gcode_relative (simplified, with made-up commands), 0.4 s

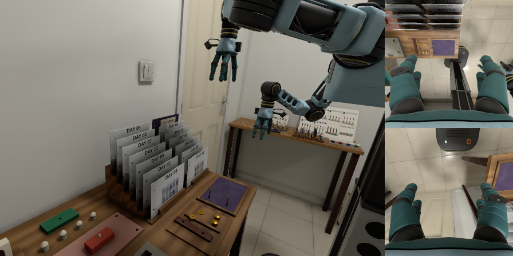R 334 -90 195, 0 0 -100, 0 100 0, 112, tips 19 -66 131, 19 66 131, -19 66 131, -19 -66 131. L 441 189 448, 0 0 -100, 10 -100 0, 112, tips 19 66 131, 19 -66 131, -19 -66 131, -19 66 131. Base. Camera 106 837 454, 55 -78 -28, -80 -59 8

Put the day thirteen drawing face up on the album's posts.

T1 G91 G1 X-0.1 Y0.5 Z0.1
T2 G91 G1 X-0.1 Y0.7 Z-0.1
M100 (base) -21.5 96.3 -11.8
